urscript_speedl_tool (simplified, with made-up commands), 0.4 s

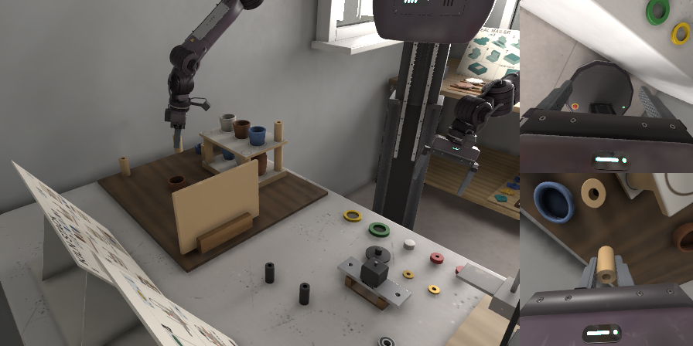R -289 533 1173, -17 98 -3, 14 0 -99, 27. L 483 533 889, -26 96 -11, -90 -20 40, 110. Base. Camera 1322, -1 49 87, 100 1 0

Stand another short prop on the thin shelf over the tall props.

right: speedl(in_tool([0.051, 0.041, -0.174, 0.04, -0.01, 0.21]), a=5)
right: rq_move(206)
left: speedl(in_tool([0.000, 0.000, 0.000, 0.00, 0.00, 0.00]), a=5)
left: rq_move(0)
set_base([0.000, 0.000, 0.000])
